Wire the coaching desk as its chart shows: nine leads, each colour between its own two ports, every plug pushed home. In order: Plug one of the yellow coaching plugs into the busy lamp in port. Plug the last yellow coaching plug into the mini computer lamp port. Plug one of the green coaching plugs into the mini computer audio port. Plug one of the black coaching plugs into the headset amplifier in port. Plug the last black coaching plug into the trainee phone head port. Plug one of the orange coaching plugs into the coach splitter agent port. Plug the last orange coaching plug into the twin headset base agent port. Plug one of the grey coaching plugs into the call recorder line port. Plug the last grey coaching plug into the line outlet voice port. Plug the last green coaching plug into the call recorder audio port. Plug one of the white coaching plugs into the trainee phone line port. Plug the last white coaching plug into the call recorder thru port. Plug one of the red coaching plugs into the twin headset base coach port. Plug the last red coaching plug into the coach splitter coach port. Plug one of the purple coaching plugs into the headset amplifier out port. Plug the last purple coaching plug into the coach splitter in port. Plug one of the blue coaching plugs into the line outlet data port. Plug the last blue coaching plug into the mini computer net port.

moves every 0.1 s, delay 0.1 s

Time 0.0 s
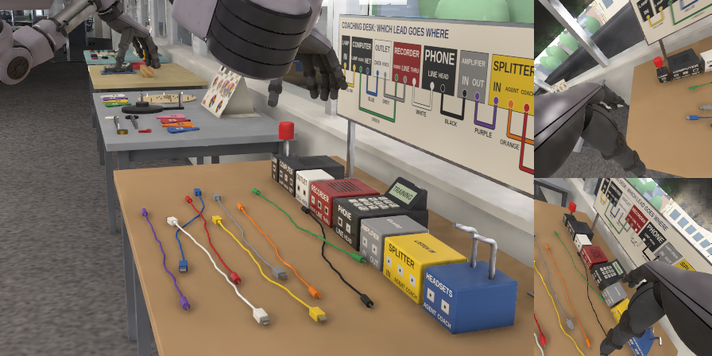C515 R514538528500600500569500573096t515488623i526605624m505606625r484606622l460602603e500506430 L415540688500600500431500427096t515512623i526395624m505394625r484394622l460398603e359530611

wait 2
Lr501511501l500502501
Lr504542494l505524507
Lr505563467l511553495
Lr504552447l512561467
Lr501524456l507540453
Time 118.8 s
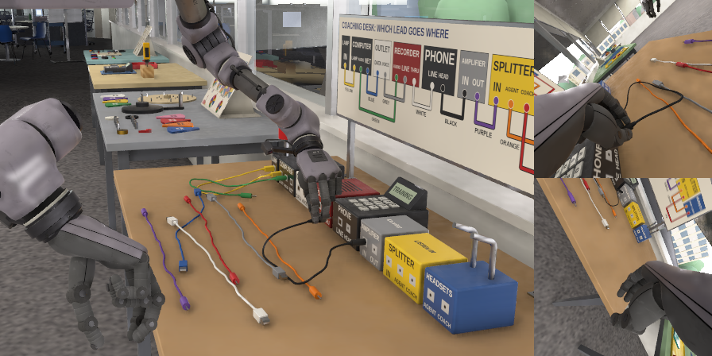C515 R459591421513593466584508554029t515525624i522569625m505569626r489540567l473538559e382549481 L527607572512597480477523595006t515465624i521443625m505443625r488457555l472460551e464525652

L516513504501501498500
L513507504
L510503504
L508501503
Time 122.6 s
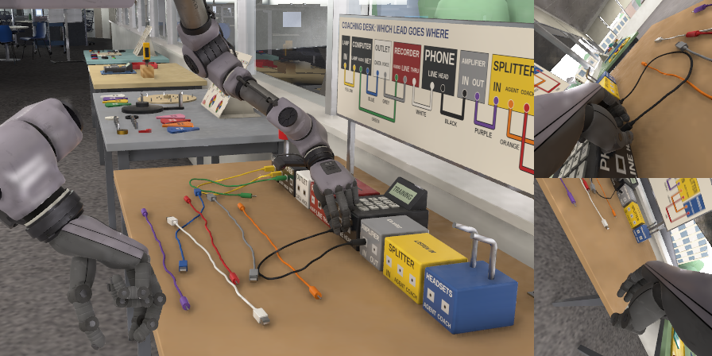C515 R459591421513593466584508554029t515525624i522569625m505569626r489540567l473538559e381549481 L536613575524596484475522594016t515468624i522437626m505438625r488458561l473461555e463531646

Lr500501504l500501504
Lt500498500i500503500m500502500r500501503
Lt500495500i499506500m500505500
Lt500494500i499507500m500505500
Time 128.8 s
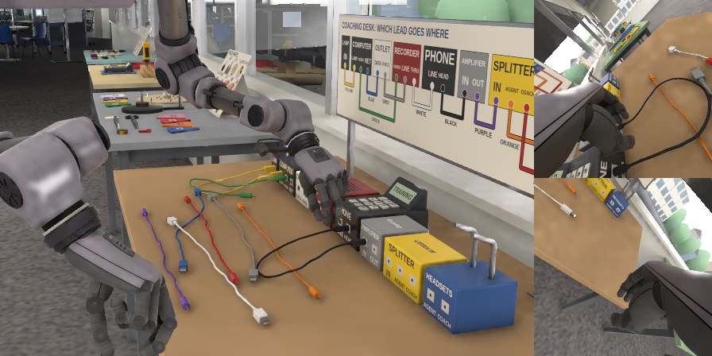C515 R462596422497598479599505510029t515525624i522569625m505569626r489540567l473538559e388551488 L529602560518598492456515589029t515475625i522431625m505431625r489460566l473462559e450539637

R504506501505516500500 L499498476502483505500
R504506501505517500500 L500500476502484505500
R504507502505517499500 L502501477502484505500
R504507501504517498500 L503501477502485505500
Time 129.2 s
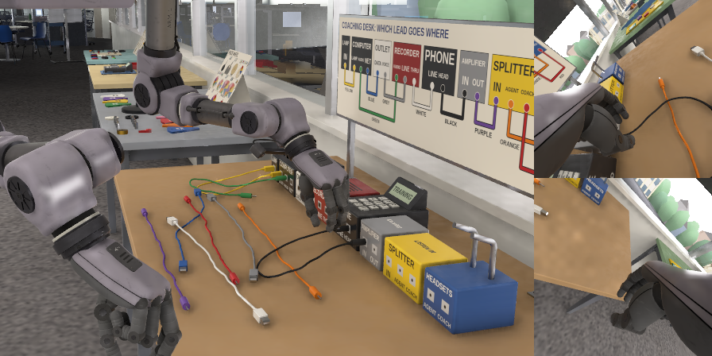C515 R464599423493599489599505485029t515525624i522569625m505569626r489540567l473538559e391551490 L528602550511599499435508575029t515475625i522431625m505431625r489460566l473462559e441548616

R503508501504517498500 L503501479501487505500
R504508502504518498500 L504502480501488506500
R504507501504516498500 L506503482501490505500
R503507501503514498500 L506504483500491504500
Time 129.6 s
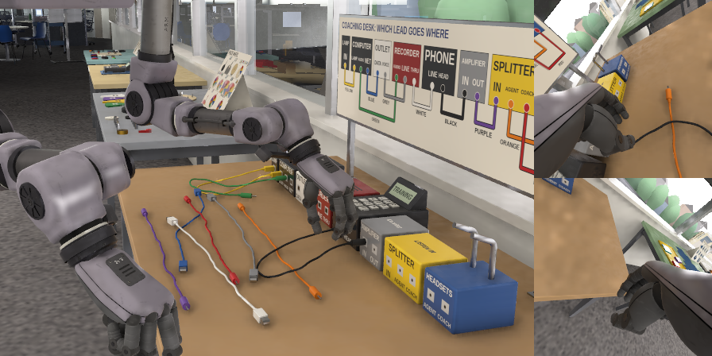C515 R465602424494600497592504461029t515525624i522569625m505569626r489540567l473538559e393551493 L530603542503600502421501561029t515475625i522431625m505431625r489460566l473462559e440551599

R502505501502511498500 L505504487500494504500
R501504501502508498500 L503503492500497503500
R501503501501505499500 L503502496500498502500
R500502500500503500500 L501502497
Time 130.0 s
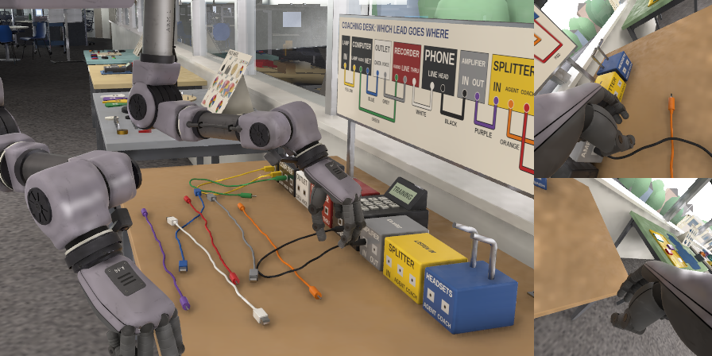C515 R466604424497600502585504448029t515525624i522569625m505569626r489540567l473538559e394551495 L531604537498600502416497555029t515475625i522431625m505431625r489460566l473462559e443552591

hold
hold
hold
B499500503
B498500510
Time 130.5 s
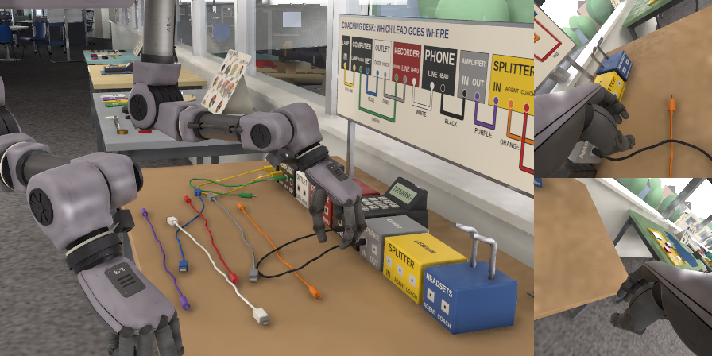C515 R466605424497600502584504446029t515525624i522569625m505569626r489540567l473538559e394551496 L532605536497600502416496554029t515475625i522431625m505431625r489460566l473462559e444552590

B496499520
B495499532
B493499543
L501500501 B492498551
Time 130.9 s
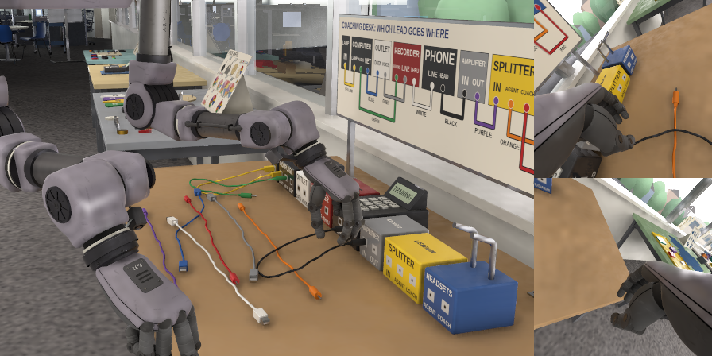C515 R472605428497600501587504451029t515525624i522569625m505569626r489540567l473538559e396551496 L531605544497600502413497549029t515475625i522431625m505431625r489460566l473462559e440552593

R500500501 B490497559
B489497567
B488497573
B487497577
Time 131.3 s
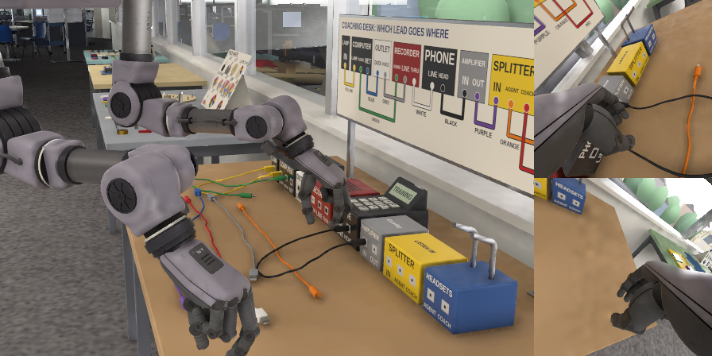C515 R489605443496600501594504467029t515525624i522569625m505569626r489540567l473538559e403551497 L527605567497600501406497534029t515475625i522431625m505431625r489460566l473462559e430552600

B487497579
B487497579
B487497578
R500499499501500499500 L500500499 B487497579
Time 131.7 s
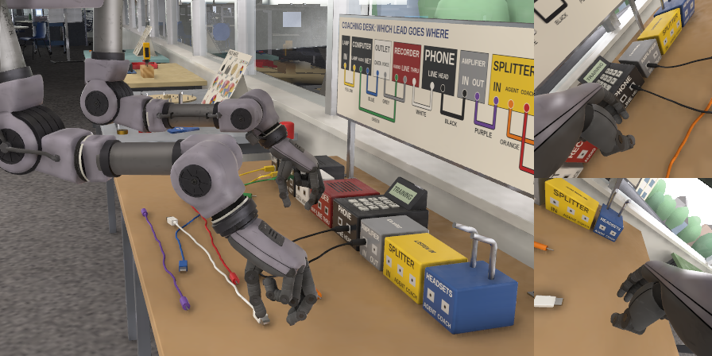C515 R509605470496600500600504493029t515525624i522569625m505569626r489540567l473538559e413551500 L514605600497600500400497508029t515475625i522431625m505431625r489460566l473462559e409552607

R499500500 B488497574
B489497567
R501500499500500500500 B490497561
R500500500 B491498554
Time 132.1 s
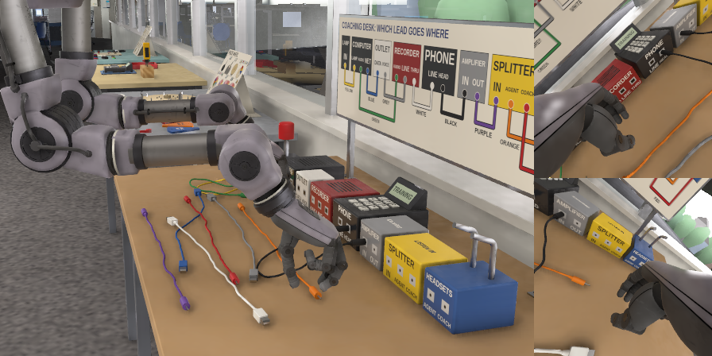C515 R520605496497600499599503514029t515525624i522569625m505569626r489540567l473538559e419551504 L497605623497600499401497487029t515475625i522431625m505431625r489460566l473462559e393552607

B493499546
B495499535
B496499524
B497499513
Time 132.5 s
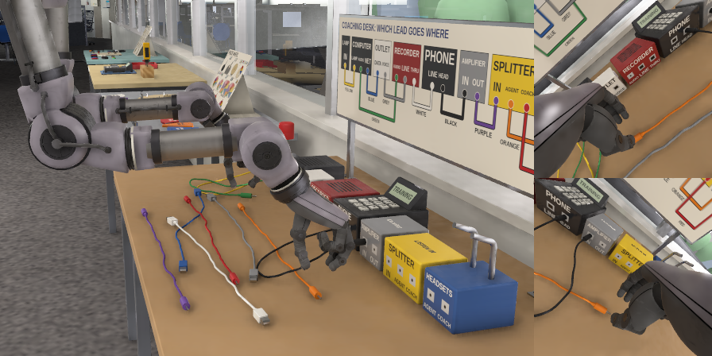C515 R523605511496600499597504526029t515525624i522569625m505569626r489540567l473538559e422551507 L485605635497600499403497475029t515475625i522431625m505431625r489460566l473462559e386552607

hold
hold
hold
hold
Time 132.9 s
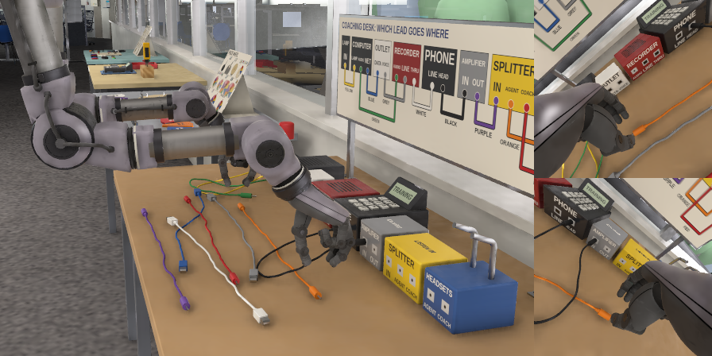C515 R524605514497600499596504528029t515525624i522569625m505569626r489540567l473538559e422551507 L483605637497600499404497473029t515475625i522431625m505431625r489460566l473462559e384552606

hold
R499500498 L503500502
R498500497500501500500 L506500503
R498500497 L506500504500501500500
R499500498 L504500503
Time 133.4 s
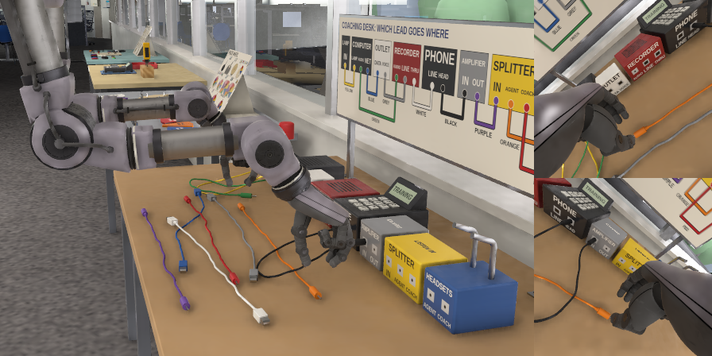C515 R523605513497600499596504527029t515525624i522569625m505569626r489540567l473538559e422551506 L484605637497600499404497473029t515475625i522431625m505431625r489460566l473462559e385552607

L502500502
hold
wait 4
L501500499
hold
